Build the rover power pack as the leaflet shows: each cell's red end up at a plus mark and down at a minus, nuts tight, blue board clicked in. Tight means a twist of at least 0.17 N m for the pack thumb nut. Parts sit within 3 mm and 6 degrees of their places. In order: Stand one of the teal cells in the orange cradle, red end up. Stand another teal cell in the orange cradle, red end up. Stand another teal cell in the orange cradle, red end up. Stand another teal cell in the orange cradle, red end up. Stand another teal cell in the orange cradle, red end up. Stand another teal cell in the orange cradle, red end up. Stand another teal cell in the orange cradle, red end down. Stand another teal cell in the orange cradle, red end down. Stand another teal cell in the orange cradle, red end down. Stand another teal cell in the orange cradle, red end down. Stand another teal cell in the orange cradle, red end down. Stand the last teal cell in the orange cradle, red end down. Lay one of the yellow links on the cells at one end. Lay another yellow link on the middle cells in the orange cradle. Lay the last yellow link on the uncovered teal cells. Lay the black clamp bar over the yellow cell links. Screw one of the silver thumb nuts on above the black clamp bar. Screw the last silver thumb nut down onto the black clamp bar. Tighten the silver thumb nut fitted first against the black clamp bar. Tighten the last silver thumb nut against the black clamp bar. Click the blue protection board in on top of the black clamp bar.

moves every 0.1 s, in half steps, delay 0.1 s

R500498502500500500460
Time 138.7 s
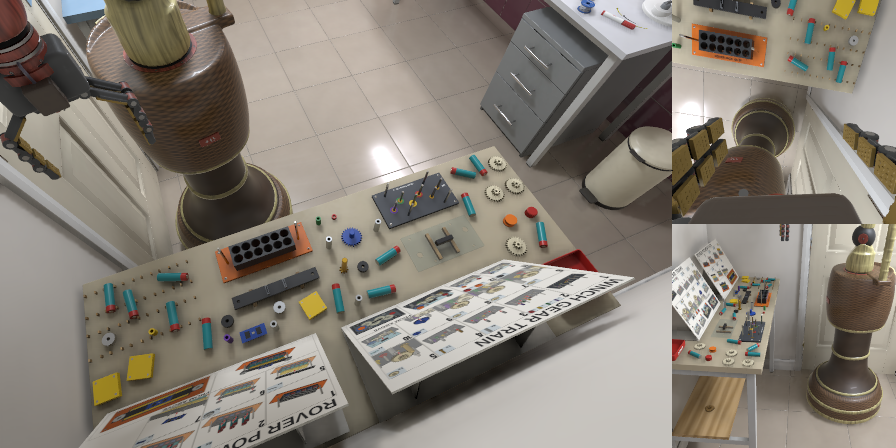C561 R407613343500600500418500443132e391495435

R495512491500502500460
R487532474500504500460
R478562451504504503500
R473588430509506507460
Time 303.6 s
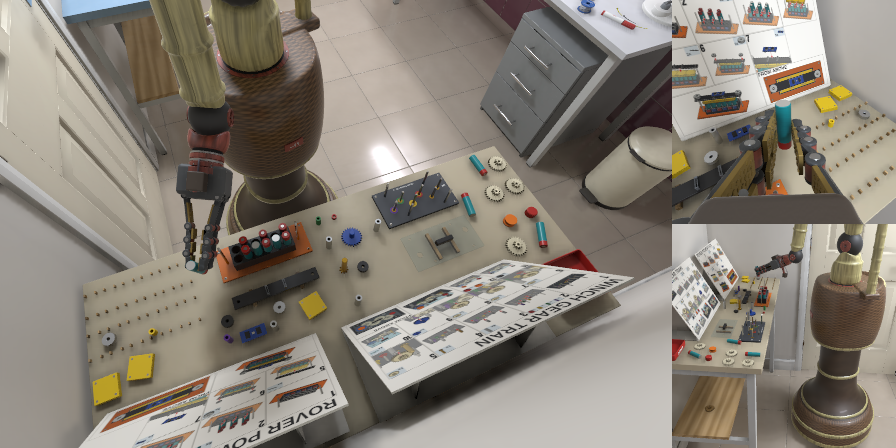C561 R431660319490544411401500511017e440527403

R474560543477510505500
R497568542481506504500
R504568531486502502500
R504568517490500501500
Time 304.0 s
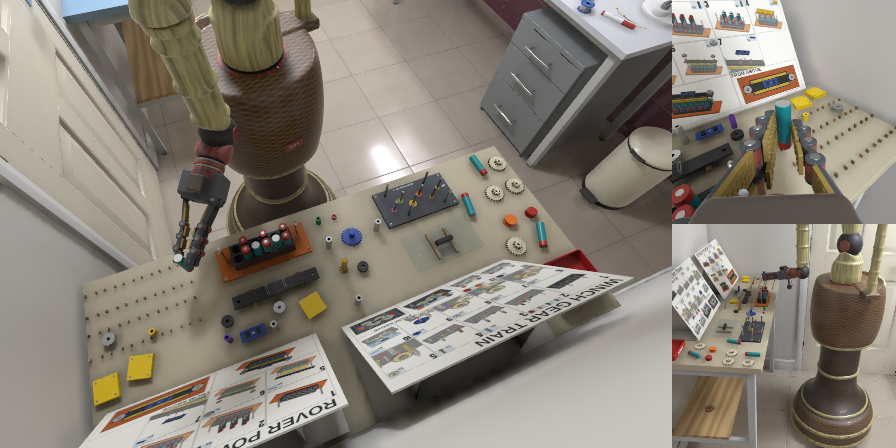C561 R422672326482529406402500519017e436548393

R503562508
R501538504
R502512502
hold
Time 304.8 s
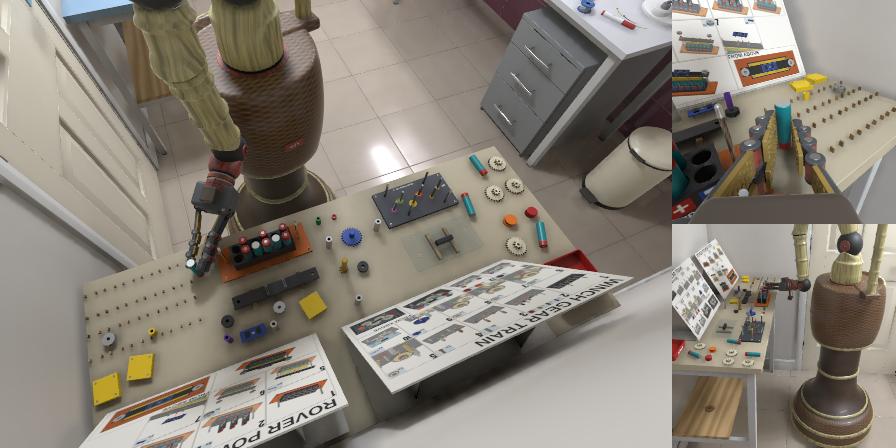C561 R423685328482524405402501519017e435564386

R500502502
R499504504
R500506502
R500506502
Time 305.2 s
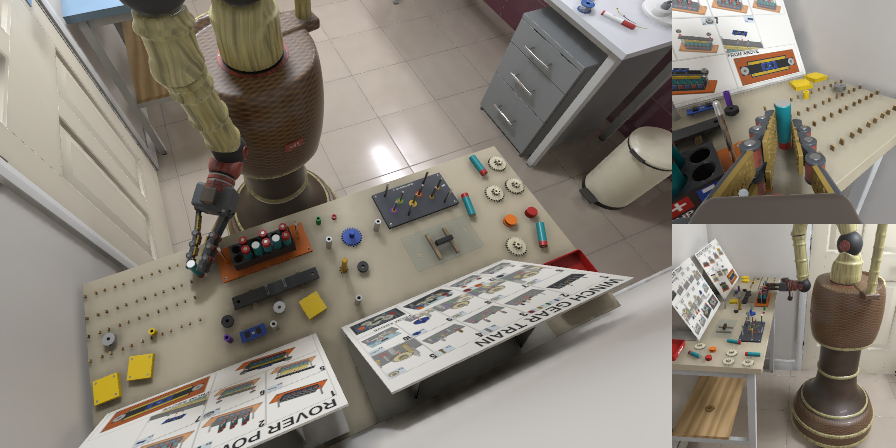C561 R423686328482524405402501519017e434565385

R501496504
hold
hold
hold
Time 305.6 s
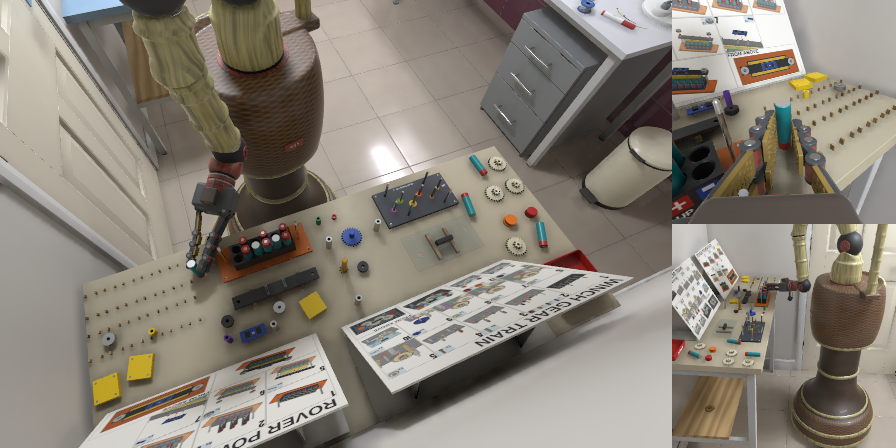C561 R423686328482525405402501519017e434565385

R500496502
hold
R500496502500500500514
hold
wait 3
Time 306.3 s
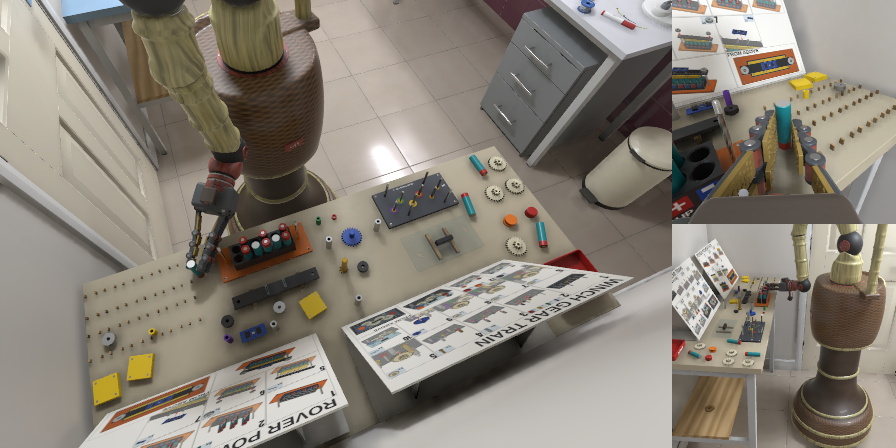C561 R423686328482525405402501519021e434565385

hold
hold
hold
R500496502504500501500
R500490502516500498500
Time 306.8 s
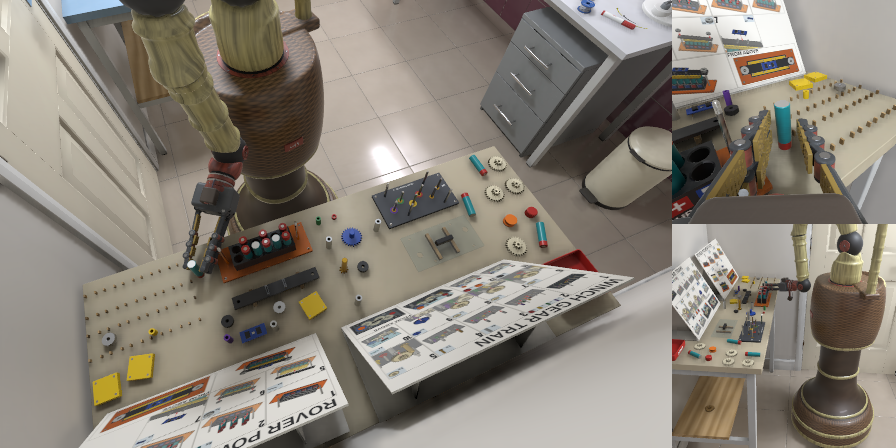C561 R423686328482525405402500519031e434564385

R502484500531500496500
R502478498541500493500
R502478500550500490500
R500476498556500489500
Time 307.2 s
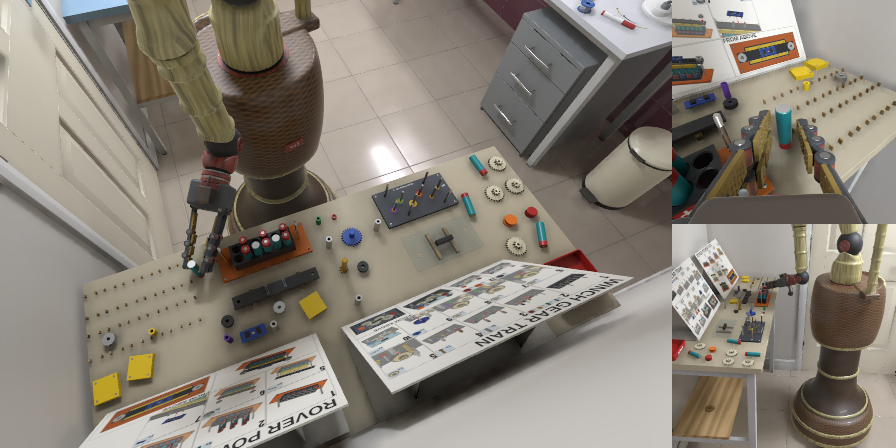C561 R423684327482542411402499519031e435550388

R498476498562500488500
R499478496564498488500
R501480496560500490500
R500484498541500491500
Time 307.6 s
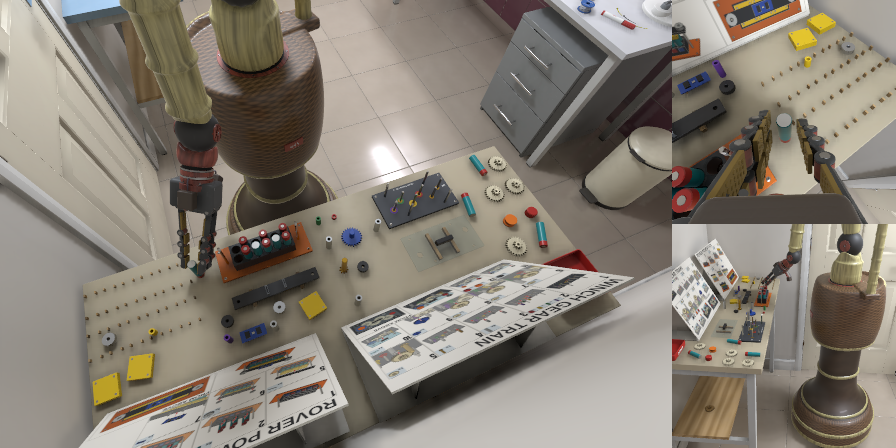C561 R423680326488579440402499518031e437523398

R502490500525500495500
R498494502517500496500
R500494500514500498500
R498492500514500498500
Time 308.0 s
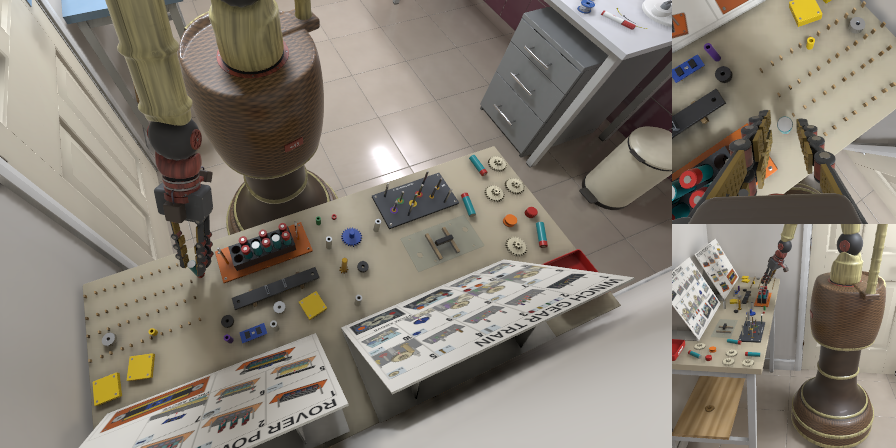C561 R423679326491589455402500518031e437521398

R500494500514500498500
R498492498512500498500
R500494500514500498500
R500492500513500496500
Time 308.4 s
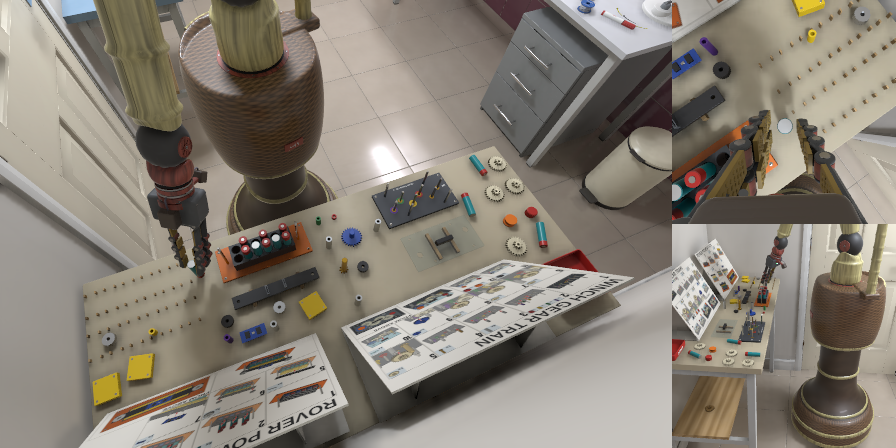C561 R423678325493593465402500518031e436518394

R502492498512500498500
R500494502512500498500
R497498506512500500500
R496500503512502500500
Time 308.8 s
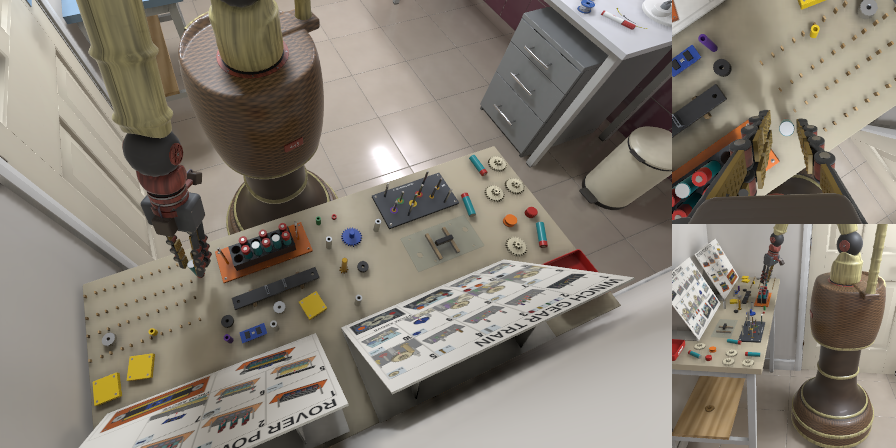C561 R423677324495596474402500518031e435517391

R498496500510502499500
R500494498510500497500
R502496502510500497500
R500496502512500498500
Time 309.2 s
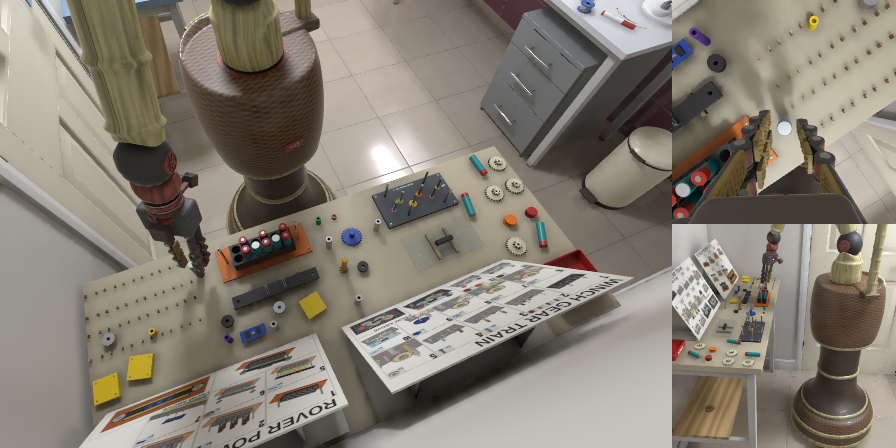C561 R423677324496598481402500518031e435518389

R500496500519500496500
R498496498527500495500
R499496496523500495500
R500496498512500498500
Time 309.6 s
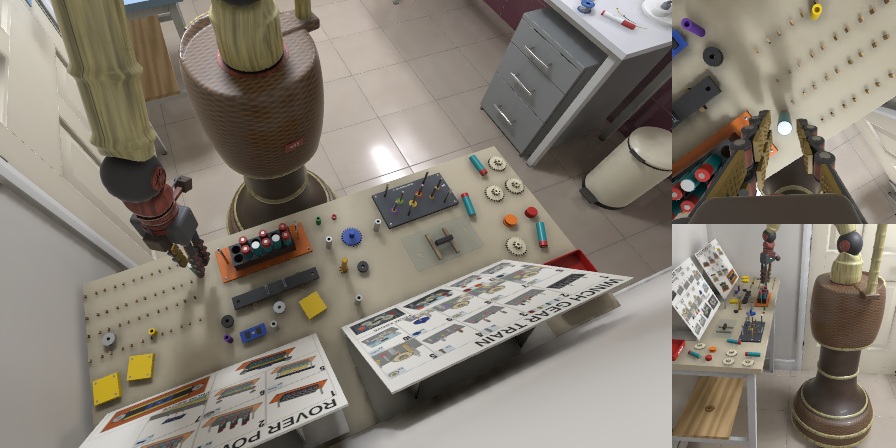C561 R423677324499600494402500518031e434520385

R501496504e498488471
hold
hold
hold
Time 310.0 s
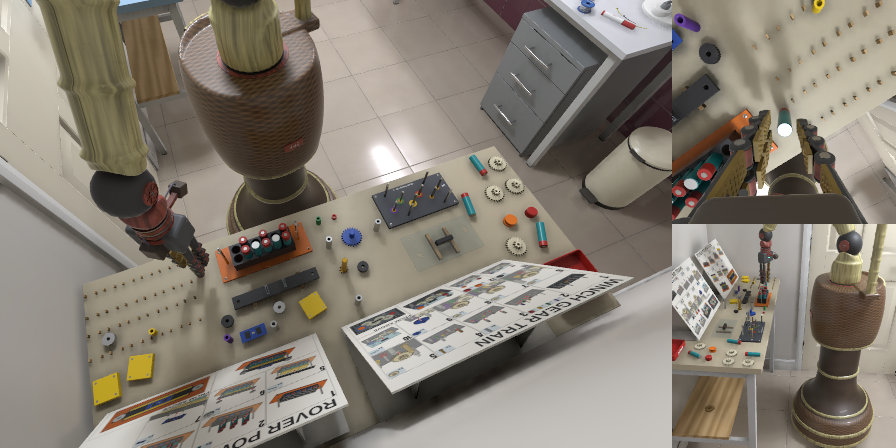C561 R423677324500600500402500518031e434521383

hold
R501498504
hold
hold
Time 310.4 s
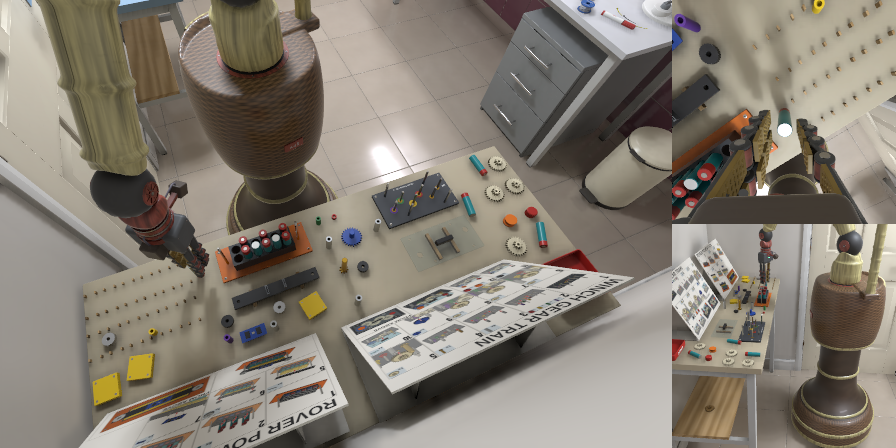C561 R423677324500600500402500518031e434521383

hold
R500494502
R500494502500500500469
hold
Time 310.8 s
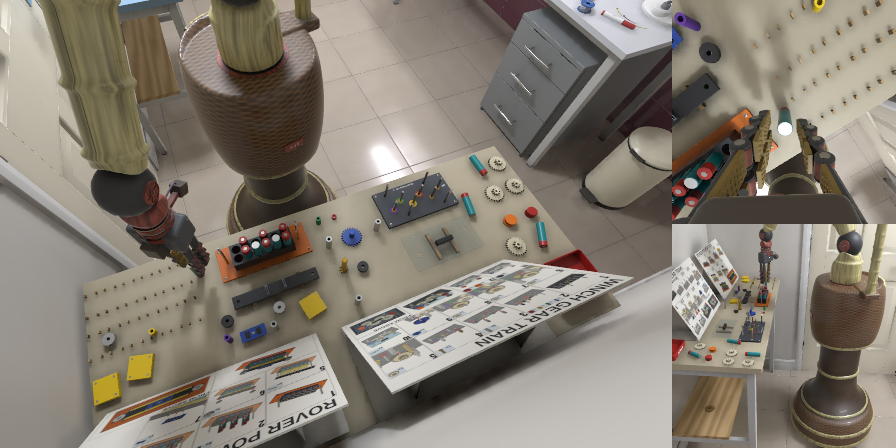C561 R423677324500600500402500518031e434521383

hold
hold
hold
hold
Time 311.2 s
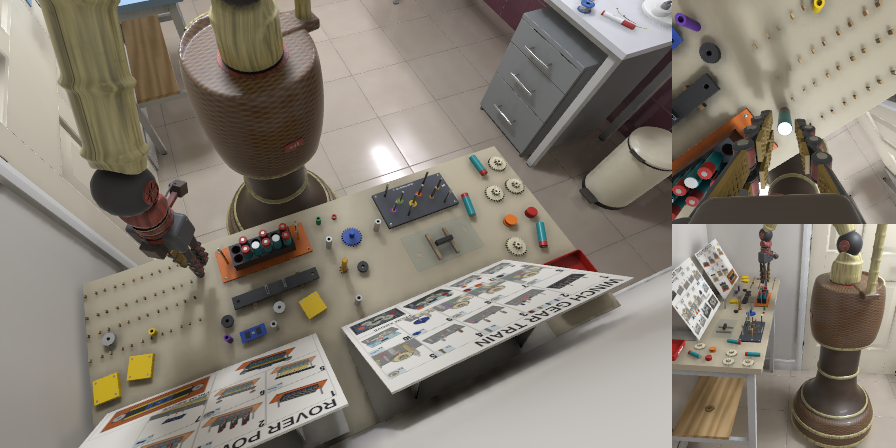C561 R423677324500600500402500518023e434521383

hold
hold
hold
R500496502
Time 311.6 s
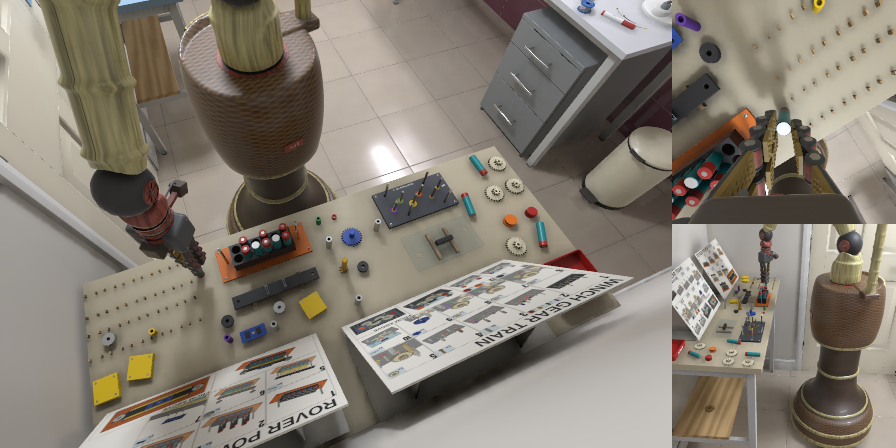C561 R423677324500600500402500518017e434521383

R500492502
R500472502
R502446502498496500500
R501414504498482500500
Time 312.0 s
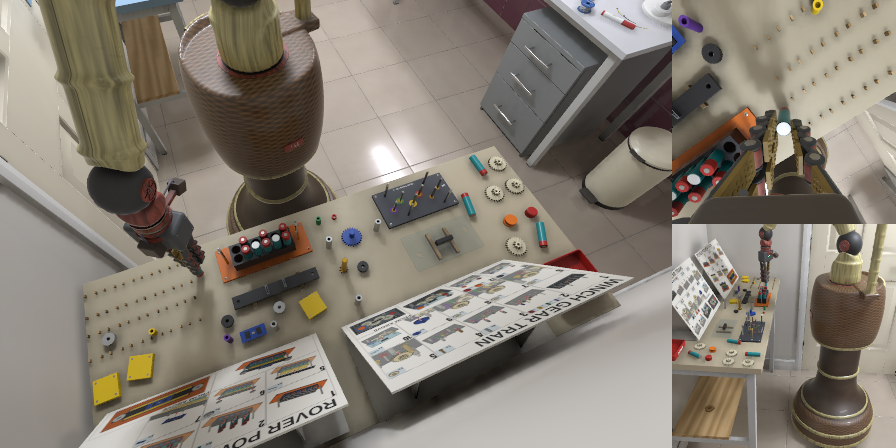C561 R423672323500600499402500517017e435518387

R503396506500466500500
R513400506502454500500
R529420510502448500500
R554452515502440500500
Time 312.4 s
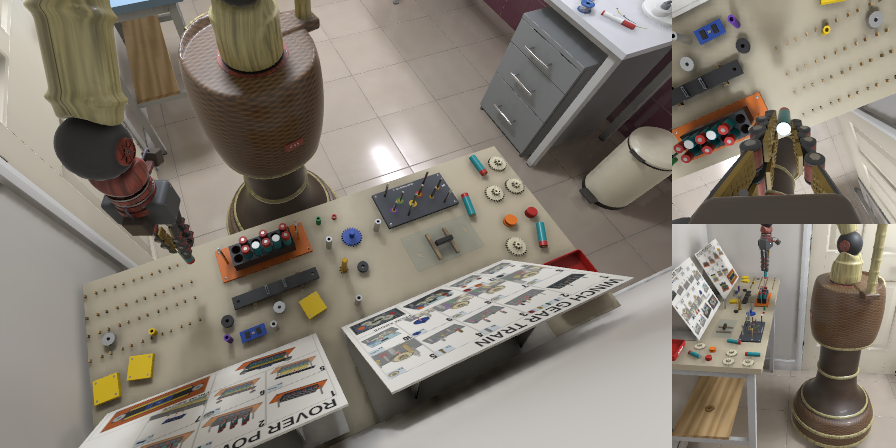C561 R425655324500600499400500493017e437510396

R574476520502434500500
R583498525502434500500
R578514524500438500500
R554540517500448498500
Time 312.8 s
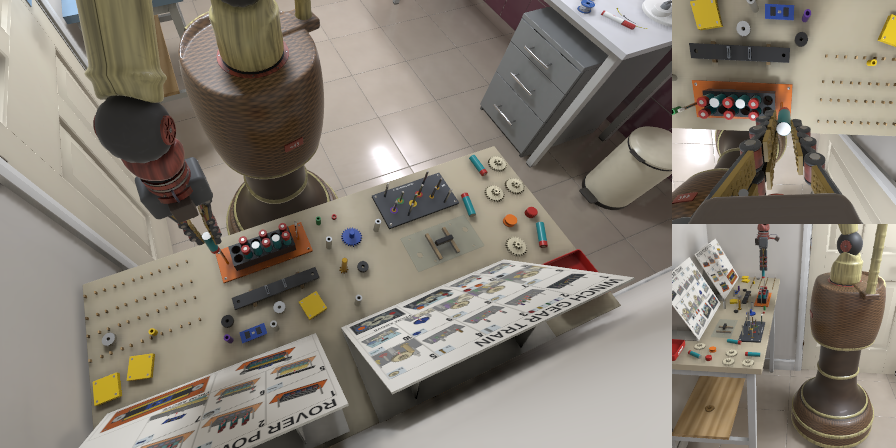C561 R442652328499600500417499445017e445506401

R531562512500460498500
R511570506500478498500
R504558503
R499532504
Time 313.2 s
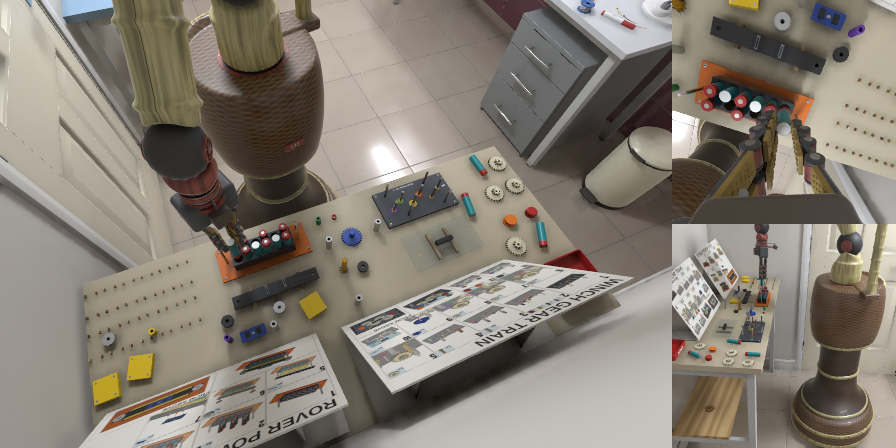C561 R446664330500600500429500430017e447510395

hold
hold
hold
hold
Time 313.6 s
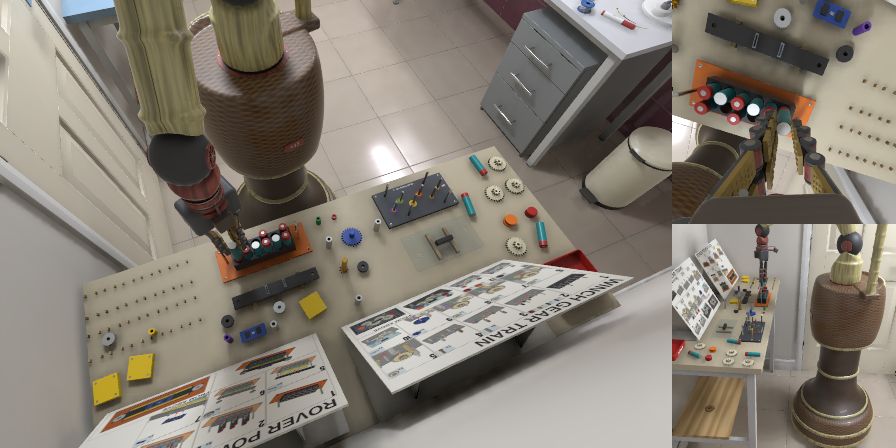C561 R446666330500600500429500430017e446512393

R500500502
R499502504
R499504506
R499504506
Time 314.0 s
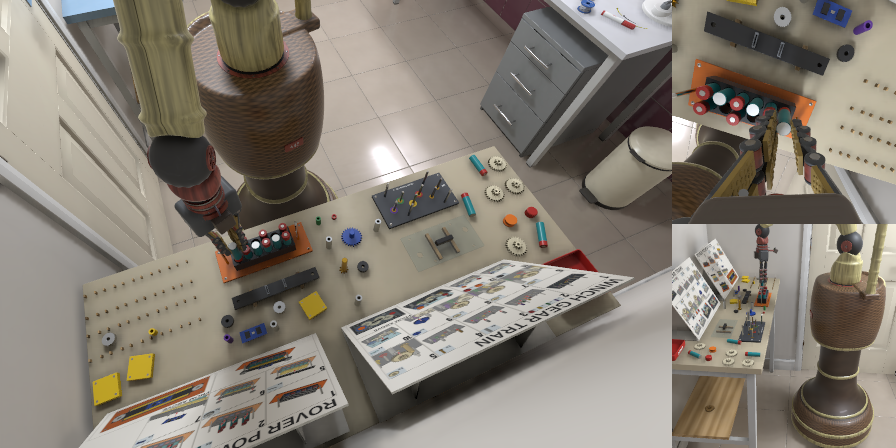C561 R446667330500600500429500430017e446513393

R499506504
R500506502
R502506502
R502506502
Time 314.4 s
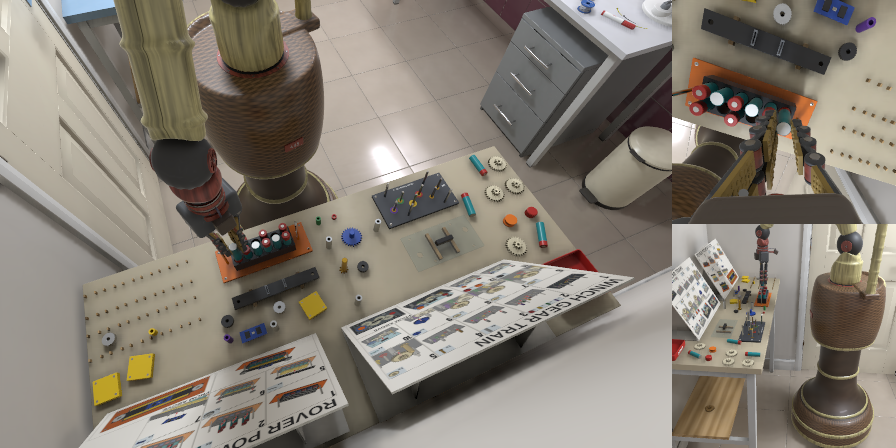C561 R445669330500600500428500430017e446514392

R502506502
R501506504
R501506504
R501506504500500500510
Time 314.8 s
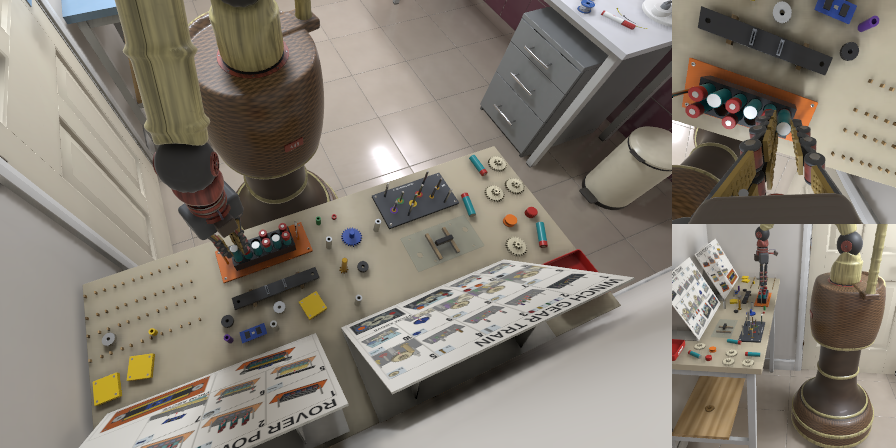C561 R445671330499600500428499430017e446515390

R502502502500500500506
hold
R502496502500500498500
hold
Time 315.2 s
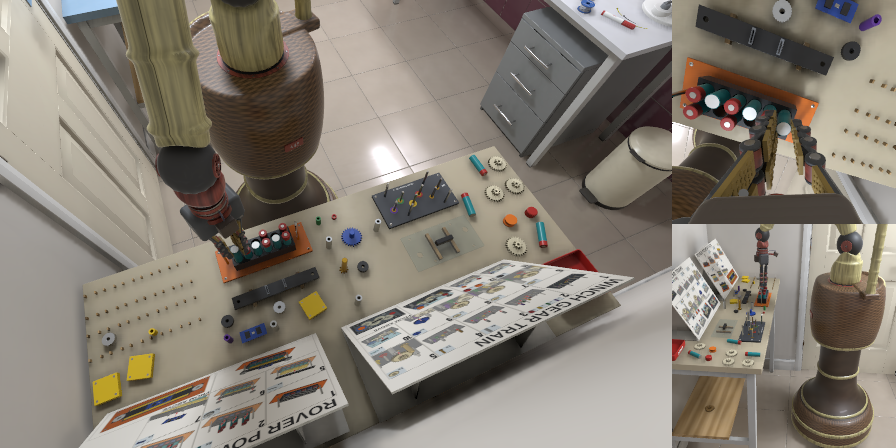C561 R446672330499600500429499430022e447515390

hold
hold
hold
hold
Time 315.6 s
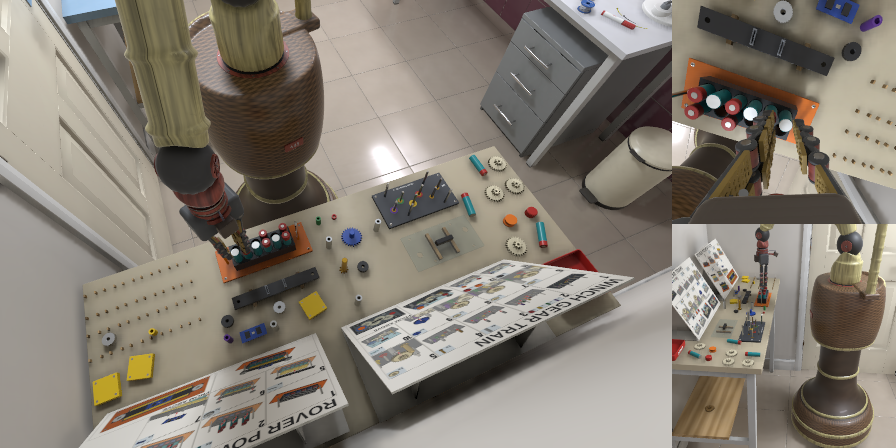C561 R446672330500600500429500430023e446515390

R501474504
R509452505500500500505
R535444513
R564456522502500498500
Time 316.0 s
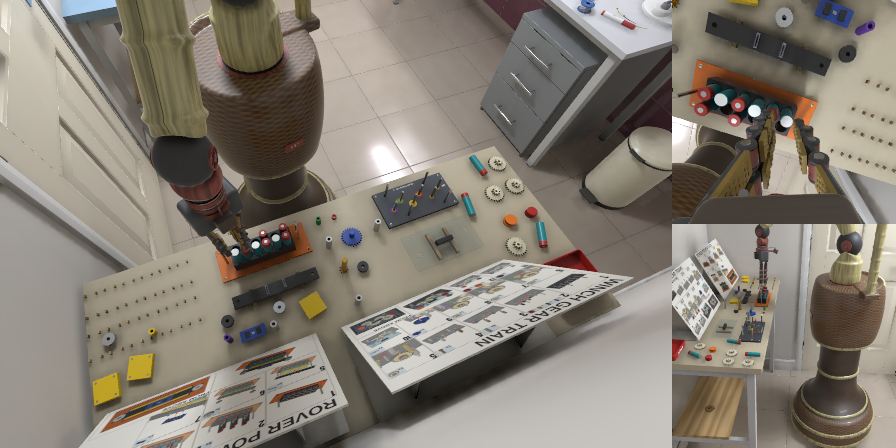C561 R448665331500600500428500430023e448511395

R599476531
R623490532504502497500
R634498540506506497500
R634498540507508495500
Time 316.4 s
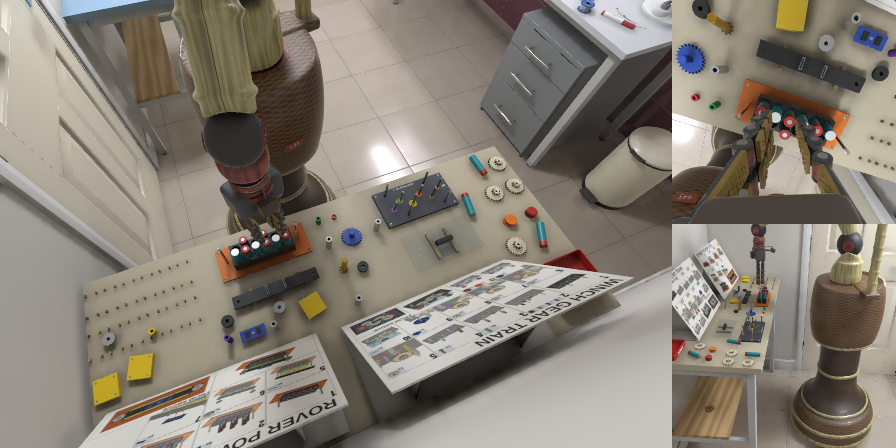C561 R468662336501600502428502431028e455509398

R632498539507512495500
R632496539508514497500
R632496538508516497500
R634498538508520497500
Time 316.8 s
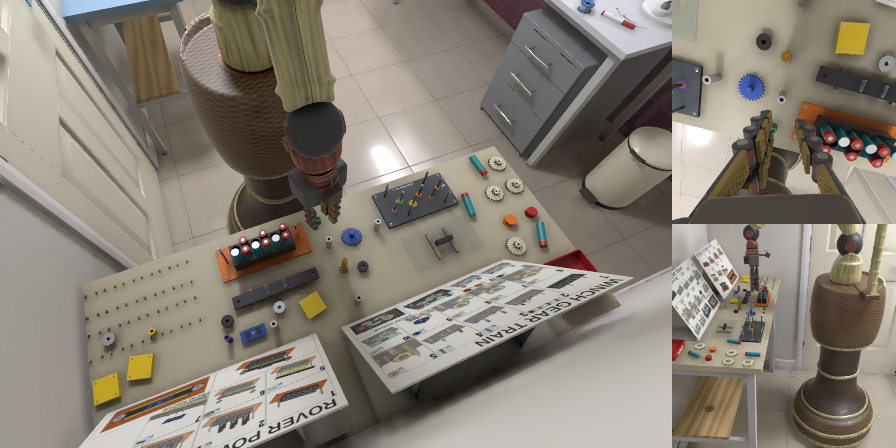C561 R496662344502600507422505438028e468510400

R634498538510522499500
R634498536510522501500
R633498536510524501500
R632498538510524501500
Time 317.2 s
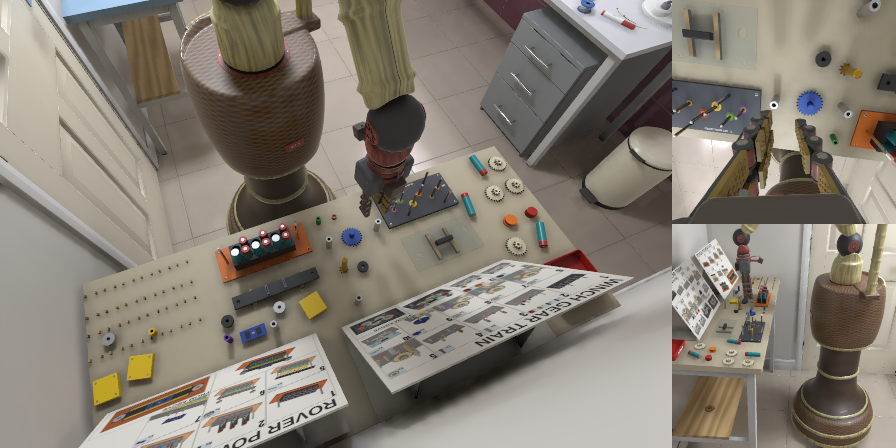C561 R527662352501599513412507453028e486515401

R632496538510524503500
R631498535509524505500
R631498535507522505500
R633498536507522505500
